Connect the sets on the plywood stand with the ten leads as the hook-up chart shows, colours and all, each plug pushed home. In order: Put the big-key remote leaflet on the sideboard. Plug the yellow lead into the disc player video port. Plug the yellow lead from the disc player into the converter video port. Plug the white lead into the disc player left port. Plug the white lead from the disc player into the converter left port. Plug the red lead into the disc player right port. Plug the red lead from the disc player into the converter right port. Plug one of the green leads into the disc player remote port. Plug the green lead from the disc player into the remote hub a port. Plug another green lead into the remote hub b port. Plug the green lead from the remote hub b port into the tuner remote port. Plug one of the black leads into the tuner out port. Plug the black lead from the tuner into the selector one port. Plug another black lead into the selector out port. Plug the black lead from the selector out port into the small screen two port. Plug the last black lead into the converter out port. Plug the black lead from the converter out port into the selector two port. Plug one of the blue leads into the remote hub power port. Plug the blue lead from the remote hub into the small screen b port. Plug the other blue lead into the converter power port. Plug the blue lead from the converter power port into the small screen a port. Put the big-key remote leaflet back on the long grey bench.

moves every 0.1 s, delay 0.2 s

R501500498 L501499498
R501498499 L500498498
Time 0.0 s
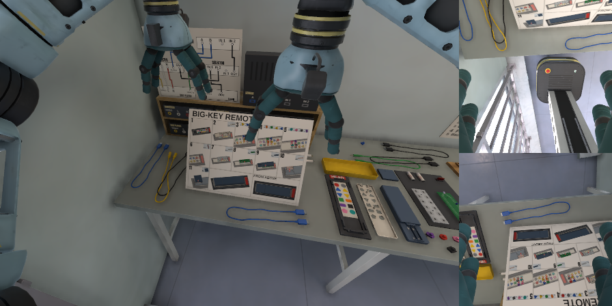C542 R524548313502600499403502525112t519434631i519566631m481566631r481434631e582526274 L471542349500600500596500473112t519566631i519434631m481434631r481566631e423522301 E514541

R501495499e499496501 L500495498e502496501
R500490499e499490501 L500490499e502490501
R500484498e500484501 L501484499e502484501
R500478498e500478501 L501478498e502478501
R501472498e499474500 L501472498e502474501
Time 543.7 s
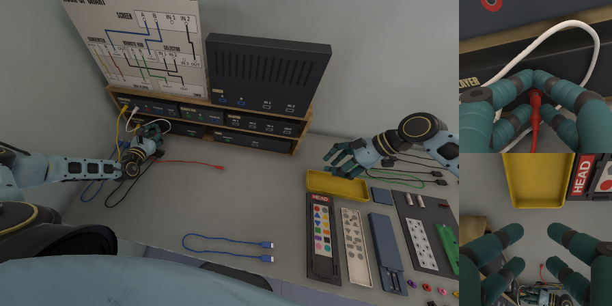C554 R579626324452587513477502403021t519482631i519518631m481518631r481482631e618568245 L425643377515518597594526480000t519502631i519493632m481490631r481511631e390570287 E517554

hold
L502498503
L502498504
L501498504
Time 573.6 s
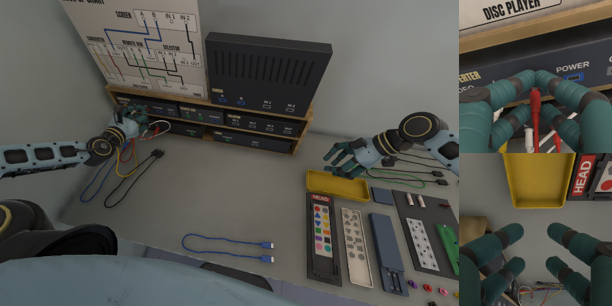C554 R579626324452587513477502403021t519482631i519518631m481518631r481482631e619568244 L421617373519524595593526475000t519505630i519494630m481489631r481512631e380553272 E517554

hold
L502499500
hold
L501499499
hold
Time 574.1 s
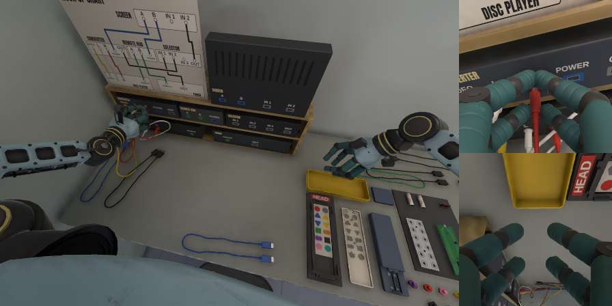C555 R579626324452587513477502403021t519482631i519518631m481518631r481482631e619568244 L422618374519524595593526475000t519505630i519494630m481489631r481512631e380553272 E517554

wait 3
L499499499
L500499501
L500498502
L501498502
L501498502
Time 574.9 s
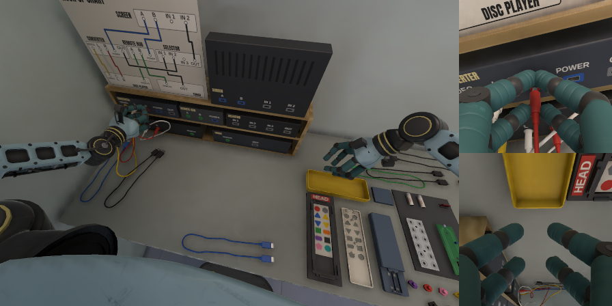C554 R579626324452587513477502403021t519482631i519518631m481518631r481482631e619568244 L422618374519524595593526475000t519505630i519494630m481489631r481512631e380553272 E517554

L501499502
L501499502
L501499502
L501499503
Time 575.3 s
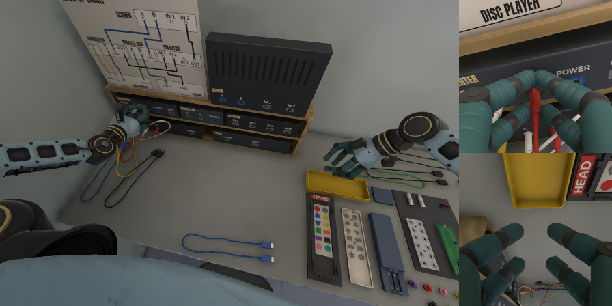C554 R579626324452587513477502403021t519482631i519518631m481518631r481482631e619568245 L422617375519524595593526475000t519505630i519494630m481489631r481512631e380554273 E517554

hold
L500499499
hold
hold
hold
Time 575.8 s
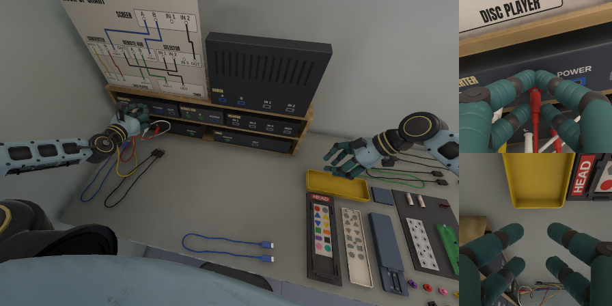C554 R579626324452587513477502403021t519482631i519518631m481518631r481482631e619568245 L422617376519524595593526475000t519505630i519494630m481489631r481512631e380554273 E517554

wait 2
L500500499t500489494i500518490m500520490r500480490
Lt500481488i500529480m500530481r500469481
Lt500477485i500534474m500536475r500464475
L500500498i500534473m500536474r500464474
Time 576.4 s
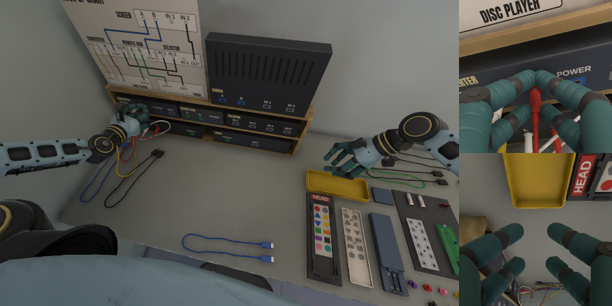C554 R579626324452587513477502403021t519482631i519518631m481518631r481482631e619568244 L422617375519524595593526475000t519505630i519494630m481489631r481511631e380554273 E517554

Lr500464474
hold
hold
hold
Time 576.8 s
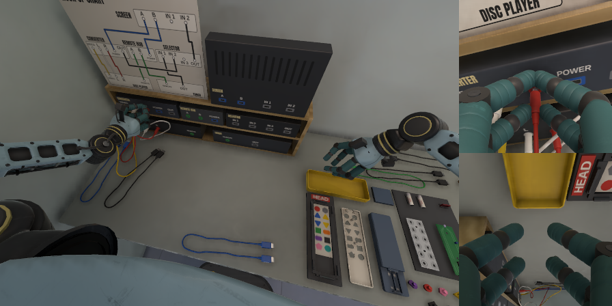C555 R579626324452587513477502403021t519482631i519518631m481518631r481482631e619568244 L422618375519524595593526475000t519504630i519495630m481490630r481511631e380554273 E517554

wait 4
L500498499
L500498501
L500498503
L501499504
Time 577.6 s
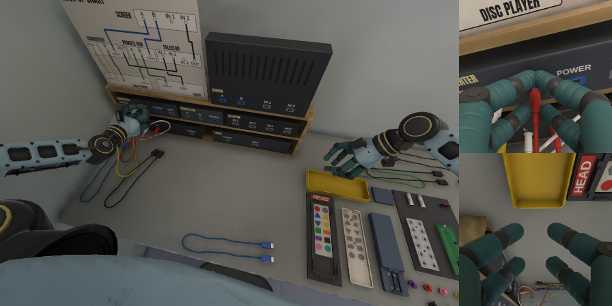C555 R579626324452587513477502403021t519482631i519518631m481518631r481482631e619568244 L422618375519524595593526475000t519504630i519495630m481490630r481511631e380554273 E517554

L501500505
L502500504i500534474
hold
L502499502
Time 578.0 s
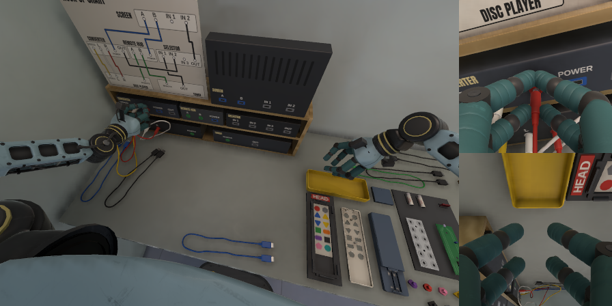C554 R579626324452587513477502403021t519482631i519518631m481518631r481482631e619568245 L422618376519524595593526475000t519504630i519495630m481490630r481511630e380554274 E517554

hold
L502498503
hold
hold
hold
